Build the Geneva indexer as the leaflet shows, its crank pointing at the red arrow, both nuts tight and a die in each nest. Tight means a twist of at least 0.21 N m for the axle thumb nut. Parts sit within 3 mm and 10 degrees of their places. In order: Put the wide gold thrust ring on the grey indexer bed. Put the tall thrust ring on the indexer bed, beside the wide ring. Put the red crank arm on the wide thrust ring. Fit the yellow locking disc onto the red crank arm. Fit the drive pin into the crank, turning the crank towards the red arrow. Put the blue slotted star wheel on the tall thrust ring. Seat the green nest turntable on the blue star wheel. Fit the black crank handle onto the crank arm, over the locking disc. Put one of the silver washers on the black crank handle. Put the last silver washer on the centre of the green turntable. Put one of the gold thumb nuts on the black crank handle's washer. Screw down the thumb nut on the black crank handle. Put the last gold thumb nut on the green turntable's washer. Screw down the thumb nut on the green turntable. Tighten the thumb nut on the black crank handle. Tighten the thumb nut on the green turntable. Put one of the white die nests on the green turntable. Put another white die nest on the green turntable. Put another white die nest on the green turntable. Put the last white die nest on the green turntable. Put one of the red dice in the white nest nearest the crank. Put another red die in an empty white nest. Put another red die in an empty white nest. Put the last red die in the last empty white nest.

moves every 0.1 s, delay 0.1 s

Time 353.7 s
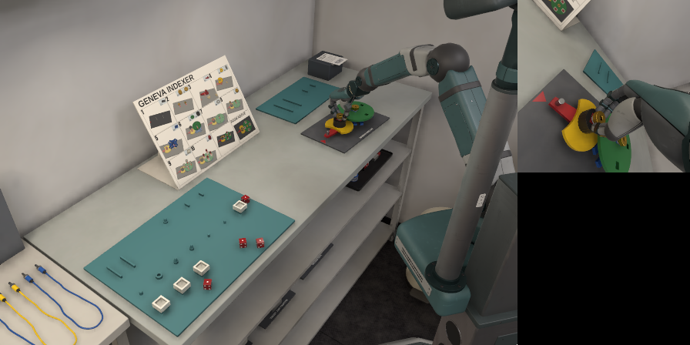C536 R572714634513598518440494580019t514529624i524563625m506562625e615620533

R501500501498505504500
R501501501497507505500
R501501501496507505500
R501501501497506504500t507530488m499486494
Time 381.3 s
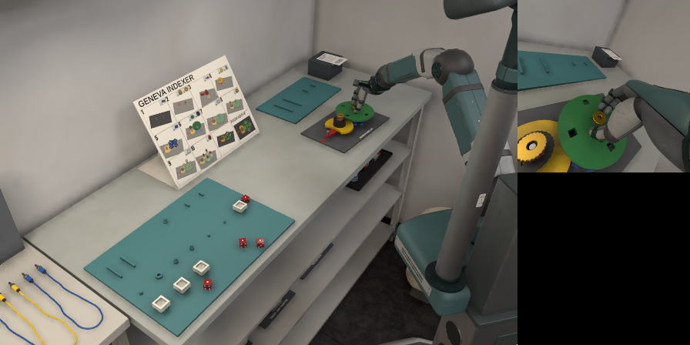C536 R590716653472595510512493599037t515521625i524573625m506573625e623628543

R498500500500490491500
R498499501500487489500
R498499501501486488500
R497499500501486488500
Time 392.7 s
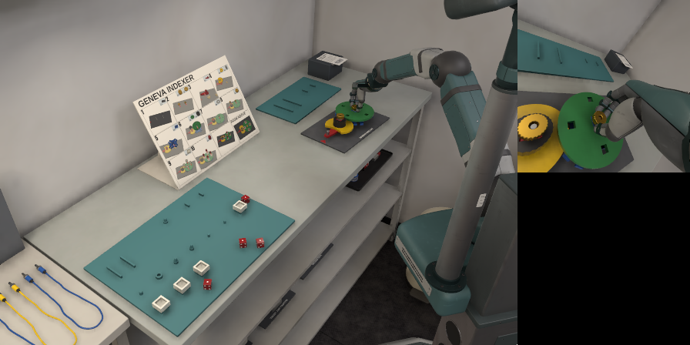C536 R589716653486599505492493599018t510530623i525563625m506562625e622630544

R501502499500508507500t516530488
R500502500500506505500
R500502500500506505500
R501502500500508507500t517530488i496484494
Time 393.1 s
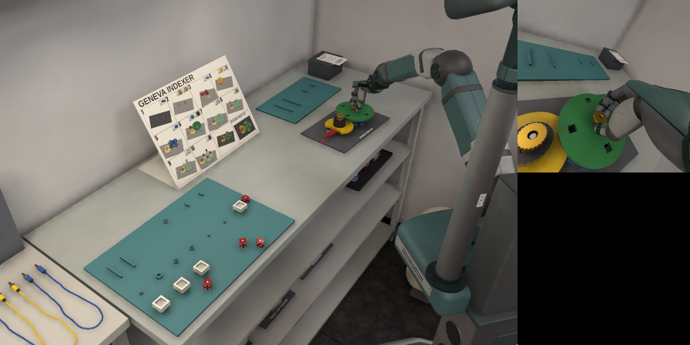C536 R589716653478597507502493600018t512530624i525562625m506563626e622629543

R501502499500507507500
R502501500500505505500
hold
hold
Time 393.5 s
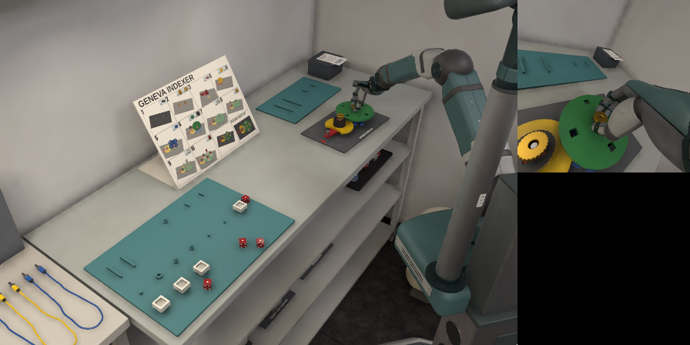C536 R589716653472596510511493599019t515529624i524562625m506563626e622628543

R501500500
R501499500t509523492i498488496m500487494
R501499500500501501500t503508498i499496499m500495498
Rt500499500i500501500m500501500
Rt500497500i500503500m500503500
Rt501495500i500505500m500504500
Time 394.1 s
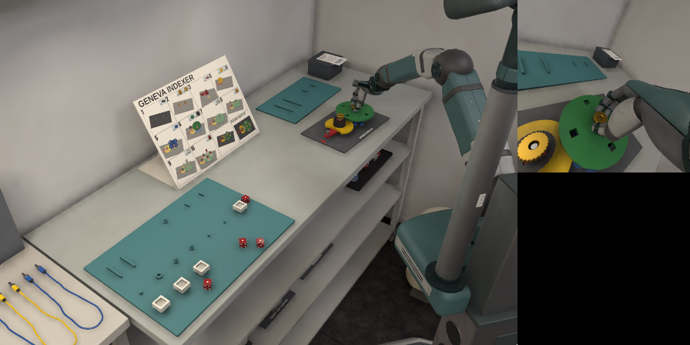C536 R589716653472595510511493599021t514528624i524563625m506565626e622628543

Rt502492500i500510500m500509500
Ri499508500m500507500
R501500500t500497500i499504500m500504500
hold
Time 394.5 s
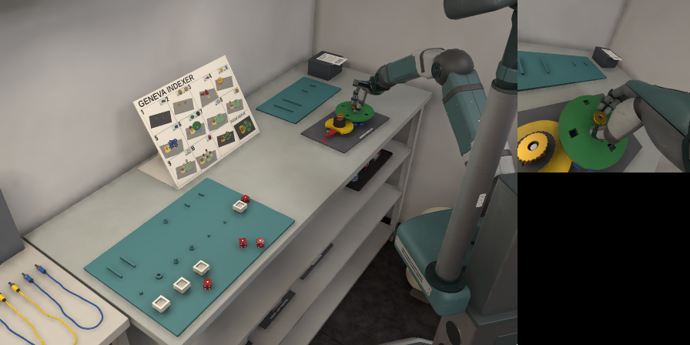C536 R589716653471595510512493599037t515521624i524572625m506573626e623628542

hold
hold
R500487500t500499501i500501500m500501500
R500475500
R500477499t500499500
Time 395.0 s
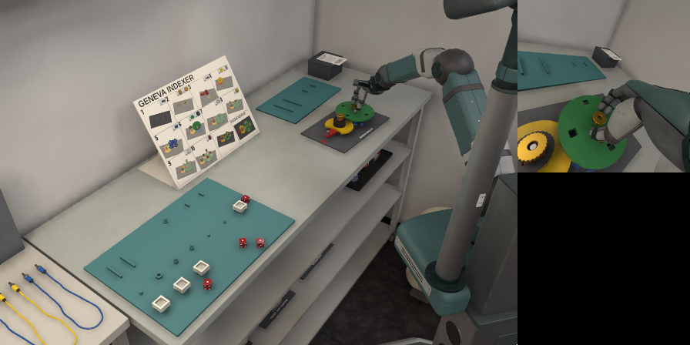C536 R590714653471595510512493599038t515520624i524573625m506573626e623627542

R500486500i500501500
hold
R500498500
hold
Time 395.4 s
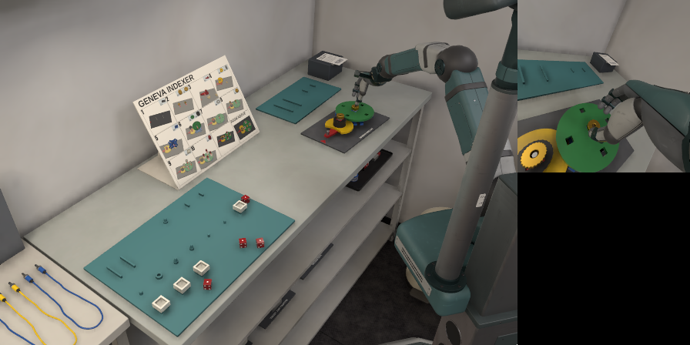C536 R590708653471595510512493599040t515519624i524574625m506574626e623625540

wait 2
Rt500499500i500502500m500499499
Rt500493502i498509502m500491495
Rt500482501i496518501m499475477
Rt500475499i495524499m499473462
